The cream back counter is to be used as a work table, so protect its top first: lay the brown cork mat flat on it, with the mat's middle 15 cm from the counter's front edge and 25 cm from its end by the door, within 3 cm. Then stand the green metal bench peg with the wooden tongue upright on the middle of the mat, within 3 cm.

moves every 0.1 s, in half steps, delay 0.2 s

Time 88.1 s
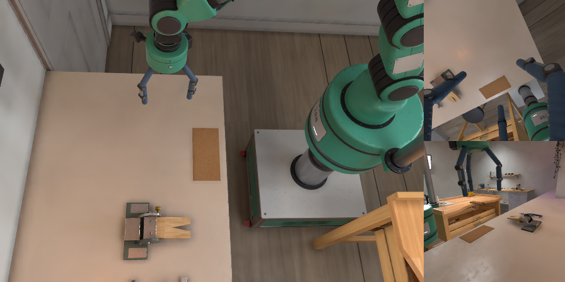C565 R488727393496600496479503598128e604595407

hold
R510508492498496502500
R527520479495490503500
R544532465491482504500
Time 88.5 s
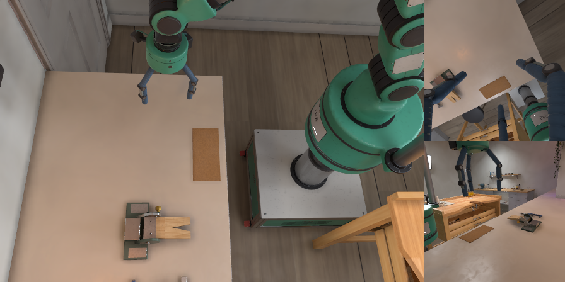C565 R488728392496600495478504598128e604595407

R555540455487474505500
R557546453482468506500
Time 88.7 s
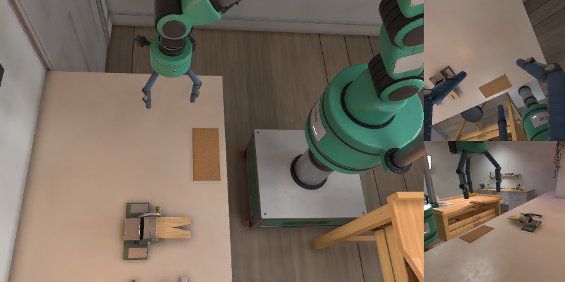C565 R493731389495600493473506596128e607594407

R555542455482466508500
R552540458480466508500
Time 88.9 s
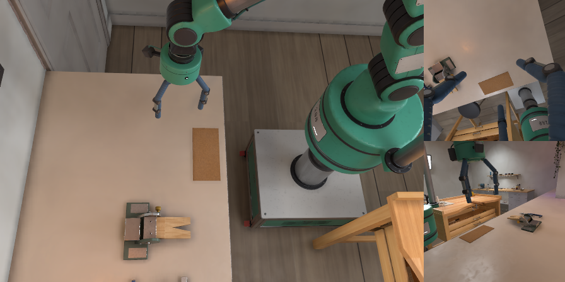C565 R498736384494599486462510592128e609593407

R548540459480466506500
R545542463480466506500
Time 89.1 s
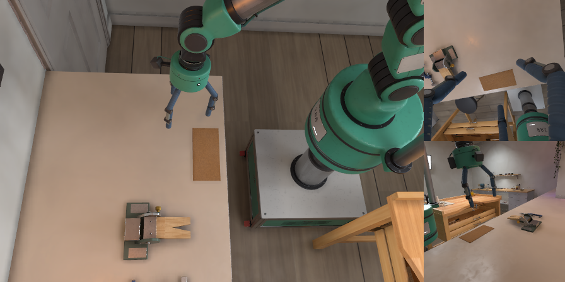C565 R504740379493598479450514586128e611592407

R544544465482466508500
R543546464480466508500
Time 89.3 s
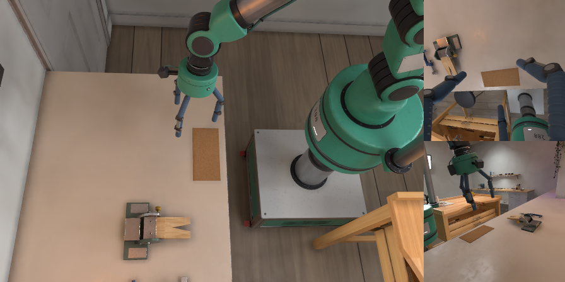C565 R508744375494596472440518578128e611592407

R542550466480466506500
R540558468480468506500
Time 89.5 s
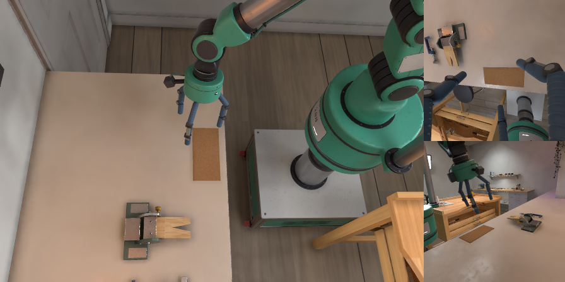C565 R513749372494594466430521569128e610593407

R540566468480468508500
R535578471482470506500
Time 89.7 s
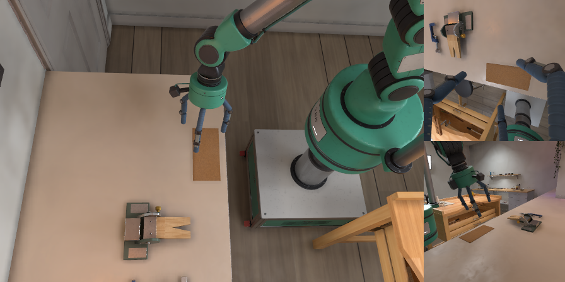C565 R517755368497591459422524558128e606594407

R530592476487476505500
R522586484491486504500
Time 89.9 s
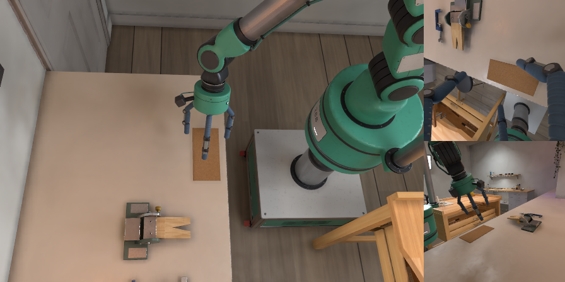C565 R521763365500589453416525547128e600597407

R514568491
R505540497
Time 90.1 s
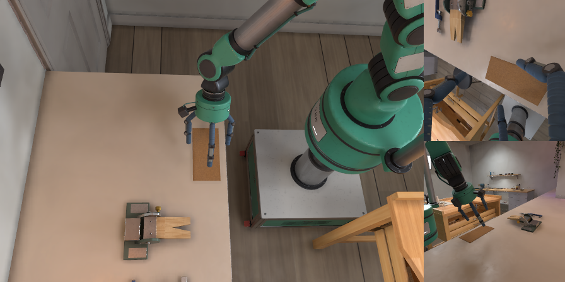C565 R523772363501587451412525541128e593602406

R500516500500500500500
hold
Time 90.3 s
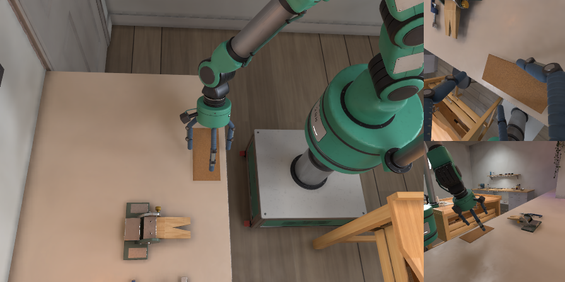C565 R524777363501587450412525541128e589604406

hold
hold
